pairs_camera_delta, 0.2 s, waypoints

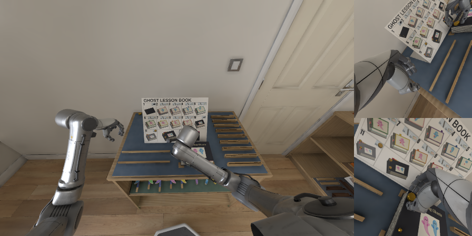R 33 155 723, 0 74 67, 1 -67 74, 35, tips 14 25 134, 26 76 135, 7 76 135, -11 43 71. L -334 101 653, 0 74 67, -51 57 -64, 33, tips 15 -26 134, 26 -75 135, 7 -75 136, -11 -43 71. Base. Head -12 41. Camera 1464, 0 -75 -66

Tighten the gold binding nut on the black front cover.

R: position x=+2 y=+0 z=+0 rotation rx=+0.0 ry=-15.3 rz=-12.9 grip=-1 thumb thumb_x=+0 thumb_y=+0 thumb_z=+0 index index_x=+0 index_y=+0 index_z=+0 middle middle_x=+0 middle_y=+0 middle_z=+0 ring ring_x=+0 ring_y=+0 ring_z=+0 | L: position x=+0 y=+0 z=+0 grip=+1 thumb thumb_x=+0 thumb_y=+0 thumb_z=+0 middle middle_x=+0 middle_y=+0 middle_z=+0 ring ring_x=+0 ring_y=+0 ring_z=+0 | base forward=+0 left=+0 turn_left=+0.0
